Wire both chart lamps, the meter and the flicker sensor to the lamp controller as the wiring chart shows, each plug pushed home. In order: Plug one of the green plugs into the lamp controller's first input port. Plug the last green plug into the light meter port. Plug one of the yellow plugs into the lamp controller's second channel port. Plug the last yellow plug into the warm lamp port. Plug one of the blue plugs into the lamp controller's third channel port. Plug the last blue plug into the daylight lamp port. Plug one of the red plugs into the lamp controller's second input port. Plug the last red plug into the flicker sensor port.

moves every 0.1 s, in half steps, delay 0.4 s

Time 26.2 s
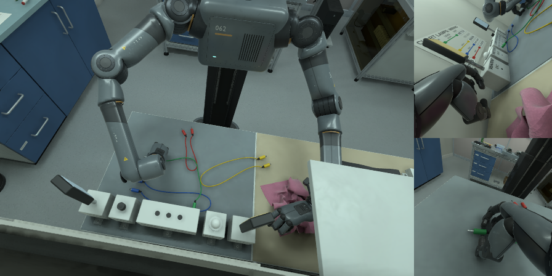C560 R455702339469595505529505596011t517527607i526566609m506544575r487540567e430617377 L571681269469582452590541512011t517473608i526434609m506456575r487460567e627646375

R501502502
Ri500495500
Ri500495500
Rt500502501i500495500
Rt500502501i500495500
Rt500503500i500495500
R499502502500500500500t500504500i500498500
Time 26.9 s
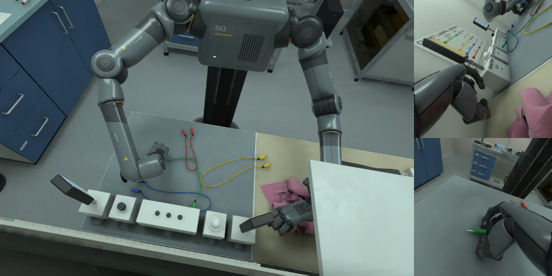C560 R455702339469595505529505596006t518530607i525561609m506544575r487540567e430617378 L571681269469582452590541512011t517473608i526434609m506456575r487460567e627646375

R499500502t500504498i500496497m500500499r500500499
R499496502t501510495i499491493m500500497r500500497 L500500500
R499488502t501513494i499488492
R500478500t501508497i499492496m500500497r500500497
R500472500t502504499i500495498m500500497r500500497
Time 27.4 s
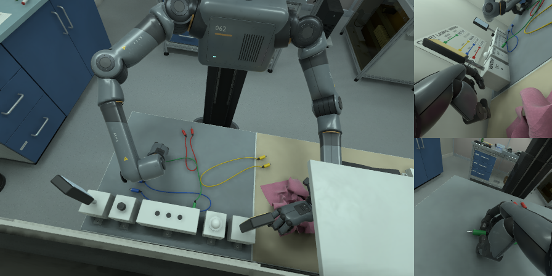C560 R455702339469595504529505596001t518532607i525555609m506544575r487540567e429617378 L571681269469582452590541512011t517473608i526434609m506456575r487460567e627646375

R500468500m500500497r500500497
R500472500t502505498m500500497r500500497
Rt502508497i500493496m500500497r500500497
hold
R500500500m500500497r500501498
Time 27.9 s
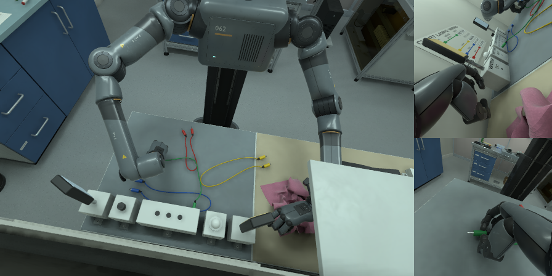C560 R455698339469595504529505596000t516533607i525554608m506544570r487540562e428615378 L571681269469582452590541512011t517473608i526434609m506456575r487460567e627646375

hold
R511494495498494499500t502509497i499491496m500501498r500501499
R534484487491480496500t502510496r500501499
R562474475486466494500i499491495m500501499r500501499
R586464466481452491500r500501499
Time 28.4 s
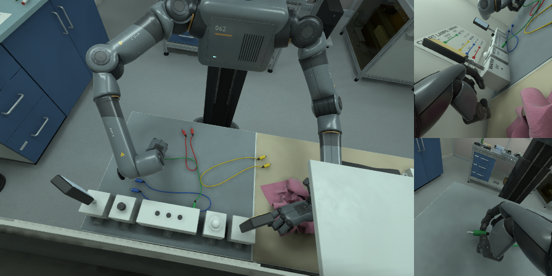C560 R455694339469595505529505596000t517533607i525554608m506544566r487541558e427613379 L571681269469582452590541512011t517473608i526434609m506456575r487460567e627646375

R599464460478444487500
R604470457480440487500t503511495i499490494
R605480452484440486500t503513494i499488493
R607492450486442487500t503511495i499490494
R608504449489442489500
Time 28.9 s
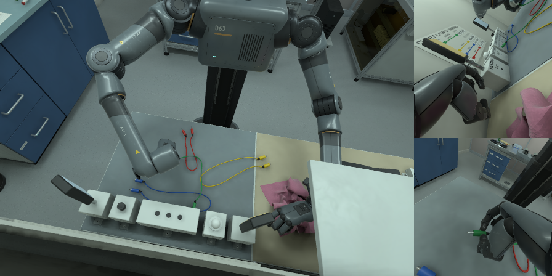C560 R467689334474596488506514599000t517533607i525554609m506545564r486543557e430611375 L571681269469582452590541512011t517473608i526434609m506456575r487460567e627646375

R608516449491442488500t504513493i499488492
R605526451494442487500t504515493i499486491
R599534452496444485500t504517491i499485489
R586536458496452485500t505519490i499483488
R566530467496462487500t505521488i498482486
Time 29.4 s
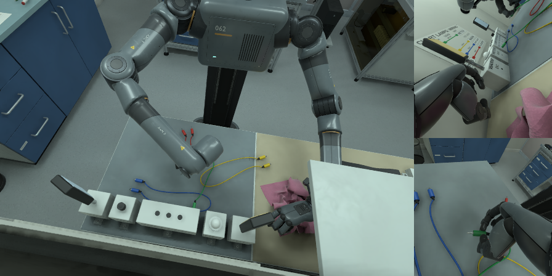C560 R497685320499594467457530585000t516533607i525553609m506545563r486543556e445609363 L571681269469582452590541512011t517473608i526434609m506456575r487460567e627646375

R544520478497474490500
R518510489
Rt507519490i499483487
Rt506514493i499486491m500500499r500501499
Rt505510495i499490493
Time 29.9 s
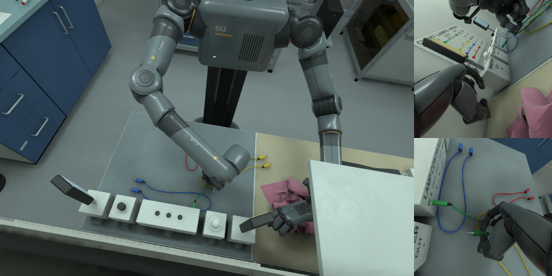C560 R522693308526592470427539556000t516534607i524553609m506545563r486543556e463614357 L571681269469582452590541512011t517473608i526434609m506456575r487460567e627646375

Rt505509496i499491494
hold
Rr500499500
hold
R499498490
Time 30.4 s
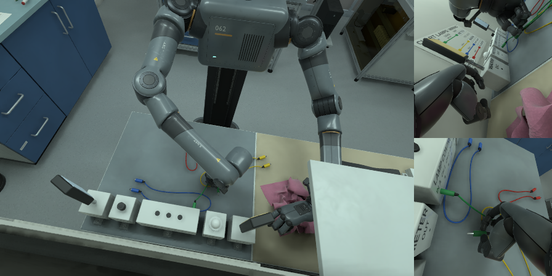C560 R525694307530591471425541552000t516534607i525553609m506545563r486544556e465614357 L571681269469582452590541512011t517473608i526434609m506456575r487460567e627646375

R495498468500504500500
R493498452500506500500
R492498448500504500500
R493498452500504500500t504512494i499489492m500500501r500500501
R495498460t505514493i499487491
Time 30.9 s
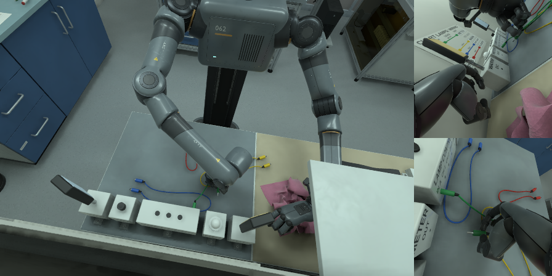C560 R524694306530591470425541552000t517534608i525554609m506545563r486543556e465614357 L571681269469582452590541512011t517473608i526434609m506456575r487460567e627646375

R497500474t505516492i499485490
Rt505518490i499483488
Rt505517491i499484489
Rt504513494i499488492m500500499r500501499
Rt504510495i499491494
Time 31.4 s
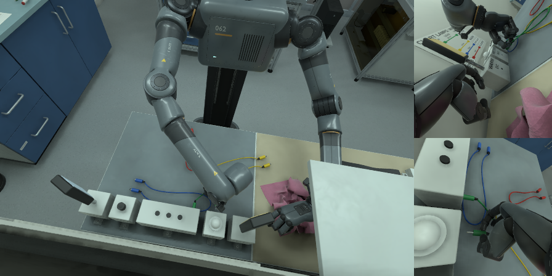C560 R523694293528591470427541555000t517534607i525554609m506545563r486543556e473614355 L571681269469582452590541512011t517473608i526434609m506456575r487460567e627646375

R499498496500496500500
R498500492502488499500r500499500
R499500490504486499500
R499500490
R499498490
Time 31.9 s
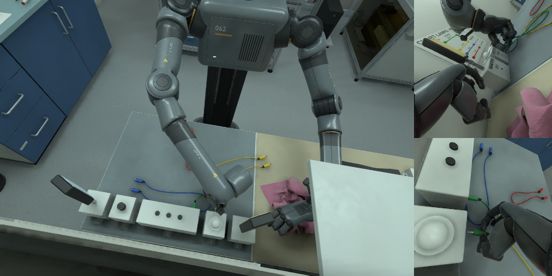C560 R522694292528591470427541555000t517534607i525554609m506545563r486544556e474614355 L571681269469582452590541512011t517473608i526434609m506456575r487460567e627646375

R497500488
R496500487
R498498484t504511495i499489493m500500501
R497498482t504513494i499487492
R497500480t505515492i499486490
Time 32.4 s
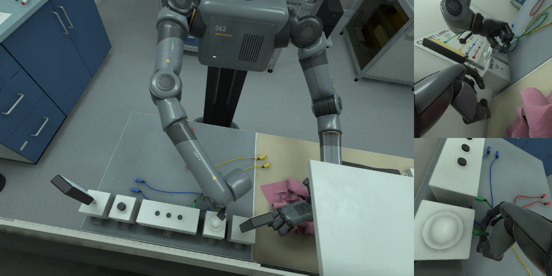C560 R522694290531591473424540550000t517533607i525554609m506545563r486543556e477614355 L571681269469582452590541512011t517473608i526434609m506456575r487460567e627646375

R499500480t506516491i499484488
R499498482t507518490i499482486
Rt507519489i499480485
R498496484t505518490
R495496483
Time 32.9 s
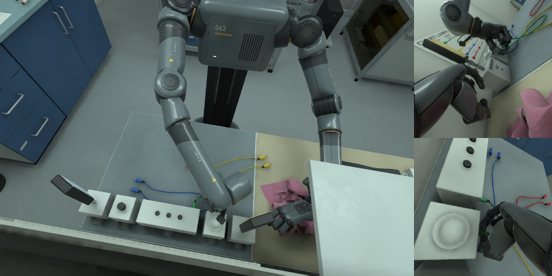C560 R522694287531591474424540550000t516535607i525554609m506545563r486543556e480614355 L571681269469582452590541511011t517473608i526434609m506456575r487460567e627646375

R494498485
R496498487
R499498490
R501498496
R501500502
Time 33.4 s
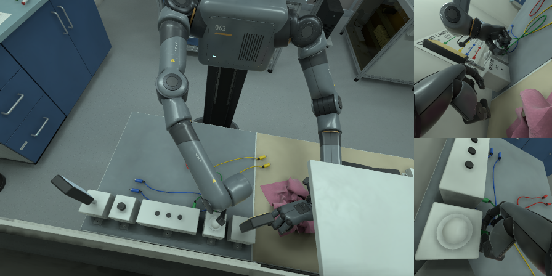C560 R522694286530591473424540551000t514536606i525555609m506545563r486543556e481614355 L571681269469582452590541511011t517473608i526434609m506456575r487460567e627646375

R501500504
R501500504
hold
hold
Rt503510495i499489493
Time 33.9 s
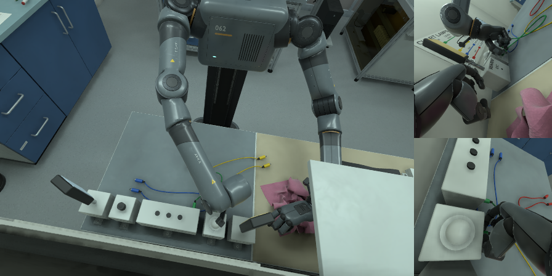C560 R521694286531591473424540550000t514536607i525554609m506545563r486543556e481614355 L571681269469582452590541512011t517473608i526434609m506456575r487460567e627646375

R501498502t499500500i500499500
Rt500499500i500501500
Rt500499500i500502500
R502500501t501498499i500502499
Rt500497499i500502499
Rt501491501i501510499m500499504r500499504
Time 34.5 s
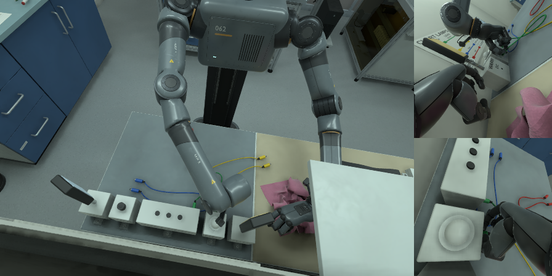C560 R521694286531591473424540550000t513535607i525554609m506545563r486543556e480614355 L571681269469582452590541512011t517473608i526434609m506456575r487460567e627646375

Rt502494501i501511499m500500506r500497506
Rt503497501i501507500m500500506r500498508
Ri500501500m500500506
Rm500499505r500500504
Rt501500500
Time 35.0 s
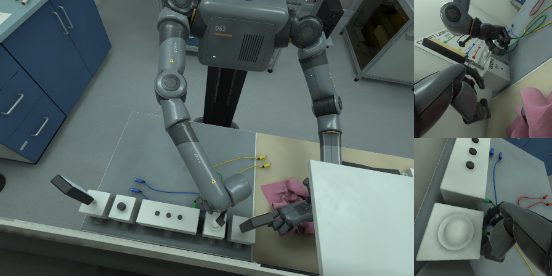C560 R521694286531591473424540550009t514528607i525562609m506544566r487542558e480614355 L571681269469582452590541512011t517473608i526434609m506456575r487460567e627646375

R496490509m500500502r500500502
R493472527502498499500
R499460550
R513458577500498500500
R526460588499486504500
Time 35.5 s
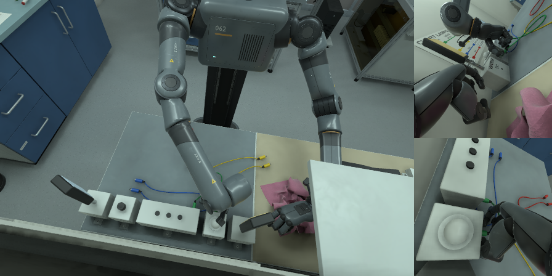C560 R521694286531591473424540550011t517527607i526566608m506544574r487540566e480614355 L571681269469582452590541512011t517473608i526434609m506456575r487460567e627646375

R539466581497466511500
R548474561492452517500
R550484544488446518500
R548488539487442520500
R543492536483444521500
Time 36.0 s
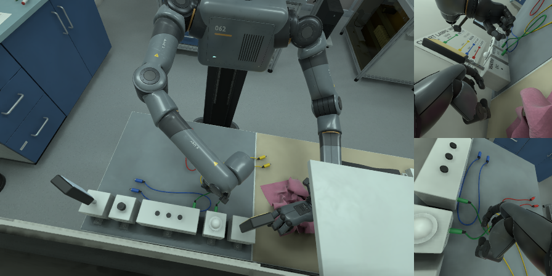C560 R524685301531591474421540547011t517527607i526566608m506544575r487540567e466609355 L571681269469582452590541512011t517473608i526434609m506456575r487460567e627646375

R543496536481444520500
R543498536480444518500
R546500537482444517500
R545504535483442515500
R543508534489440511500
